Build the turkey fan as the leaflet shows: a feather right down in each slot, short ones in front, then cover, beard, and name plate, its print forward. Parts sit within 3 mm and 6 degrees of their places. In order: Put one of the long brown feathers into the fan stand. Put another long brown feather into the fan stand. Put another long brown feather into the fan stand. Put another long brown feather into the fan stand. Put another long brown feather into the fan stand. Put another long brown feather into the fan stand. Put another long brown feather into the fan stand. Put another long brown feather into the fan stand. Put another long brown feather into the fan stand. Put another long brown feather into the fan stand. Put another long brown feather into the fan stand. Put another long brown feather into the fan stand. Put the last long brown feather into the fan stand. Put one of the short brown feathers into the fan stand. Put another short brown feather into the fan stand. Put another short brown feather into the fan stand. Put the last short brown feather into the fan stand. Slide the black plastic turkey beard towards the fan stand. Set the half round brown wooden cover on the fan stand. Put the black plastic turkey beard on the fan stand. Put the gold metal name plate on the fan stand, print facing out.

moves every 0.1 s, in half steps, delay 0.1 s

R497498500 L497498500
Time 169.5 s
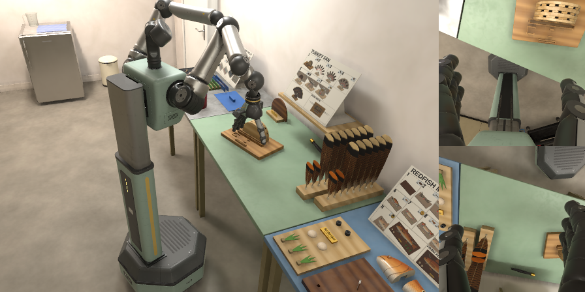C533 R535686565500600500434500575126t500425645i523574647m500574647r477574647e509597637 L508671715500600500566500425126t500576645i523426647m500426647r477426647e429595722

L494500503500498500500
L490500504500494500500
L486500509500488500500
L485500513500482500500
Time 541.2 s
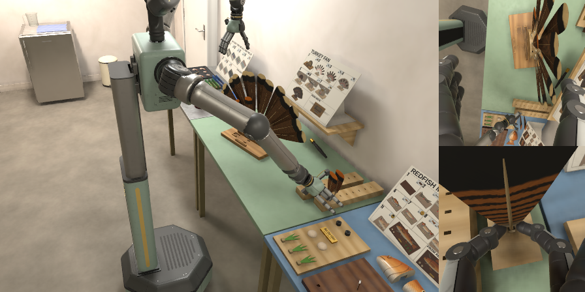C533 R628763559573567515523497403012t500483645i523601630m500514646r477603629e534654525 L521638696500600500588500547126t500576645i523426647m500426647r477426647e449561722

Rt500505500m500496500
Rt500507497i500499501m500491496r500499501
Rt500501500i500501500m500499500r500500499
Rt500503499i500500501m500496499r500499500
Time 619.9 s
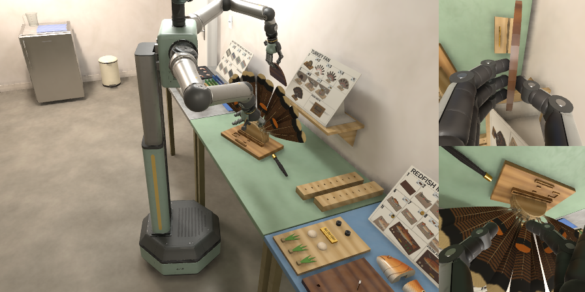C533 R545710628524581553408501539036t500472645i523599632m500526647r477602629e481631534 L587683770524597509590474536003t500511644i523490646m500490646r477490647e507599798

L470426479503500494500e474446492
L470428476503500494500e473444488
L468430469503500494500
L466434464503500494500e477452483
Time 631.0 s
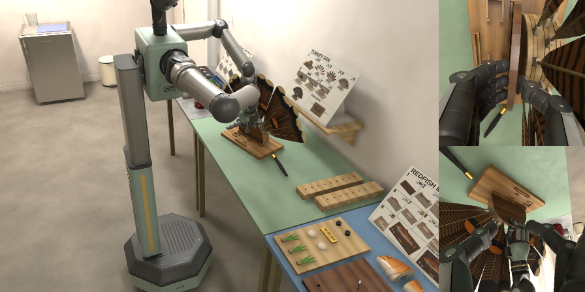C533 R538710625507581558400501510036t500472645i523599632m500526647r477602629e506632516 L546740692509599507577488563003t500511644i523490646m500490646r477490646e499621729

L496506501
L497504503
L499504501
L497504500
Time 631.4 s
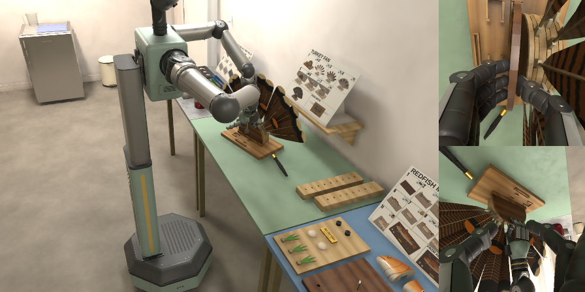C533 R538710625507581558400501510036t500472645i523599632m500526647r477602629e506632516 L546741692509599507577488563003t500511644i523490646m500490646r477490646e499623728

L497506500
L499504501
hold
L496498501
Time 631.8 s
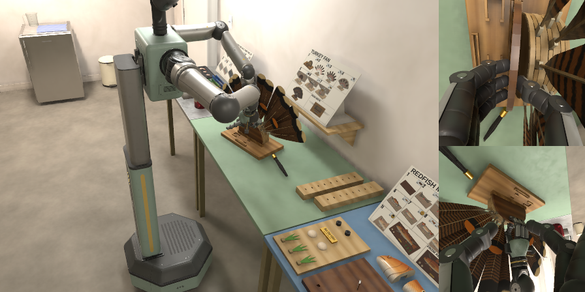C533 R538710625507581558400501510036t500472645i523599632m500526647r477602629e506632516 L546743691509599507577488563003t500511644i523490646m500490646r477490646e500623728

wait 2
Lt500489495i500507497m500508497r500507497
Lt500497499i500502499m500502499r500502499
Lt500501500i500499500m500499500r500499500
hold
Lt500501500i500499500m500499500r500499500
Lr500499500
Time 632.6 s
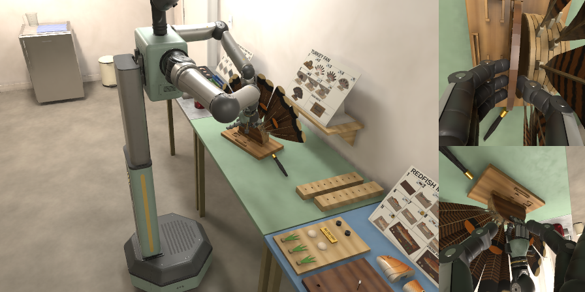C533 R538710625507581558400501510036t500472645i523599632m500526647r477602629e506632516 L546743692509599507577488563007t500513645i523489646m500488646r477488646e500623728

Lt500503500i500497500m500497500r500497500
hold
hold
hold
Lm500499500r500499500
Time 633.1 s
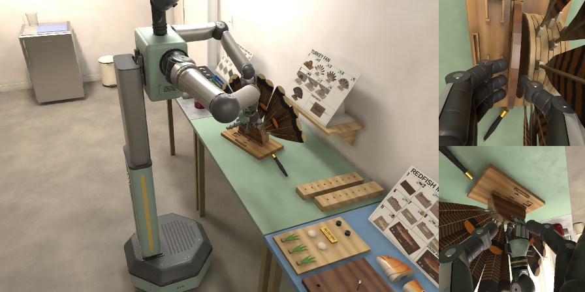C533 R538710625507581558400501510036t500472645i523599632m500526647r477602629e506632516 L546743691509599507577488563012t500516645i523486646m500486646r477486646e500623728

hold
hold
L497498500501500499500
L497498500503500494500
L499496501506500491500e501508499
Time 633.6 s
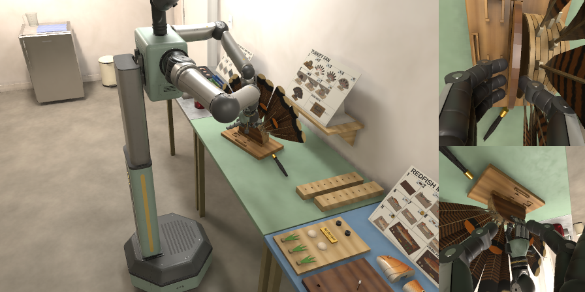C533 R538710625507581558400501510036t500472645i523599632m500526647r477602629e506632516 L546743691510599508577488563014t500516645i523486646m500485646r477485646e500623728

L497496503508500489500e501512499
Re501504501 L497498503510500487500e501514496
L497500503511500486500t500501500i500499500e501516496
L501496504510500487500m500499500
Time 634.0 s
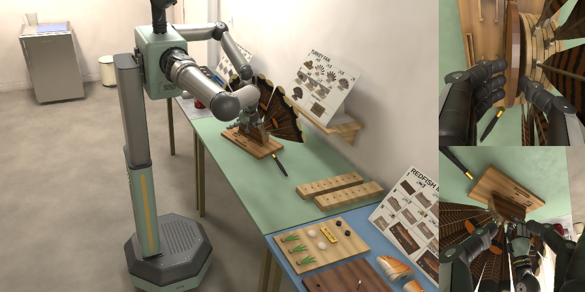C533 R538710625507581558400501510036t500472645i523599632m500526647r477602629e506632516 L547743692518597514575477561014t500516645i523486646m500485646r477485646e500626728

L503496503510500490500r500499500e504514496
L501498504508500491500i500499500
L499500504504500493500
L499500504503500494500
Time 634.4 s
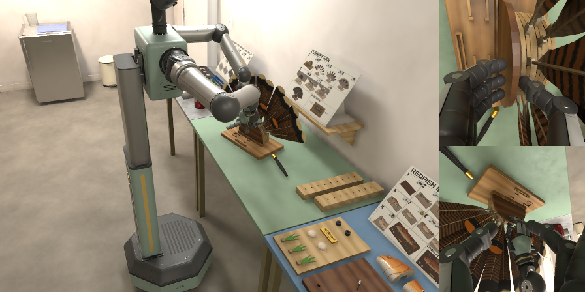C533 R538710625507581558400501510036t500472645i523599632m500526647r477602629e506631516 L548742693525595520573468560015t500517645i523484646m500484647r477484646e500627728

L499498501503500497500
L497498500
hold
hold
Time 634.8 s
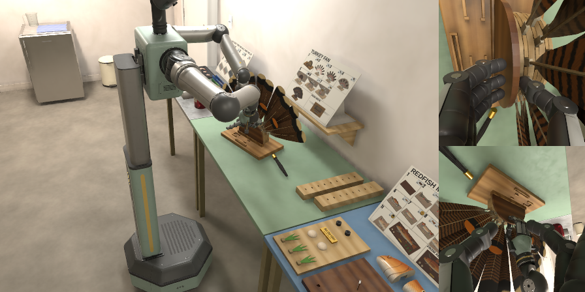C533 R538710625507581558400501510036t500472645i523599632m500526647r477602629e506631516 L548742693527594522573465559016t500517645i523484646m500484647r477484646e500627727

Rt500499500i500502498m500501500
Rt500491503i500497502m500509502r500495504
Rt500474505i500489508m500524504r500485511
Rt500462502i500482511m500539501r500477515
Rt500460497i500485508m500538497r500477513
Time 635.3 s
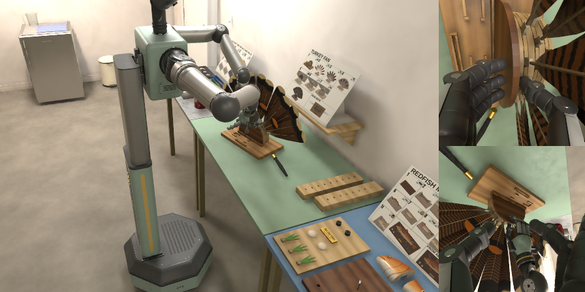C533 R538710625507581558400501510065t500459649i523589640m500541650r477594636e506631516 L548742693527594522573465559016t500517645i523484646m500484647r477484646e500627727

Rt500471495m500526496
Ri500499499
hold
Rt500498499
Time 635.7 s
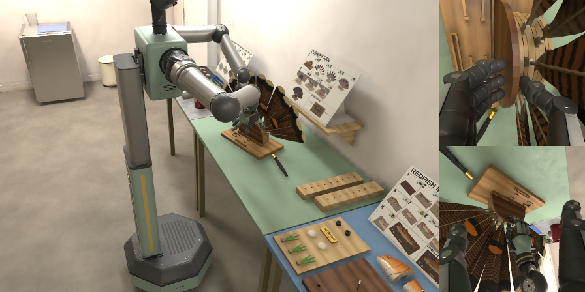C533 R538710625507581558400501510126t500425646i523573649m500574647r477575646e506631516 L548742693527594522573465559016t500517645i523484646m500484647r477484646e500627727

Rt500499499i500503498m500499500r500499500
R500500503t500501500i500503498 L499492501
R504504501497498500500t500502499i500499497m500498499r500498500 L499486501
R507508501496498499500t500503501i500501498m500499500r500498501 L496482501
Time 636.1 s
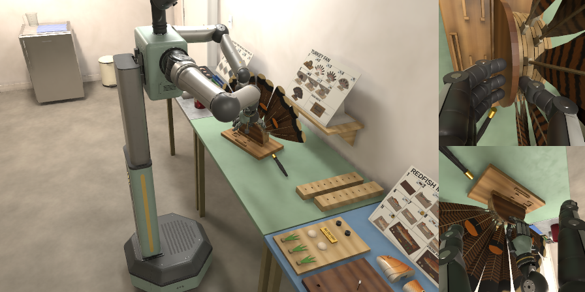C533 R539710625507581558400501509126t500425645i523571650m500573647r477574646e506631516 L548741693527594522573465559016t500517645i523484646m500484647r477484646e500627727

R511510503494498497500t500499500i500502497r500499500 L493480499
R517514503493496499500t500502500i500500498m500497500r500497500 L489476495
R521516504492496500500t500502500i500501499m500499500r500499500 L484472490
R524520504490496499500t500499500 L480470486
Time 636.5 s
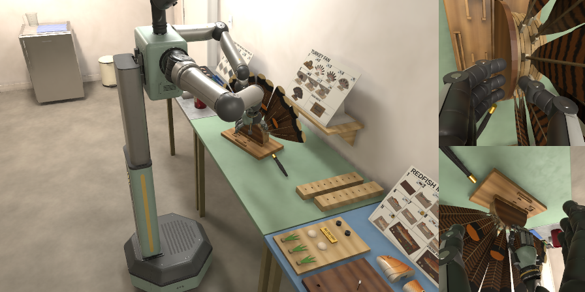C533 R543714625506584554400502506124t500428646i523571647m500570647r477570647e512633520 L546736691527594522573465559016t500517645i523484646m500484647r477484646e500623728

R527522504489494497500t500501500i500498500m500498500r500498500 L476468482
R533526504486494497500t500505499i500494500m500495500r500495500 L471466483
R537528505486494497500t500509500i500491500m500493500r500493500 L469460486
R537530505484492496500t500510499i500490499m500492499r500492499 L466454495
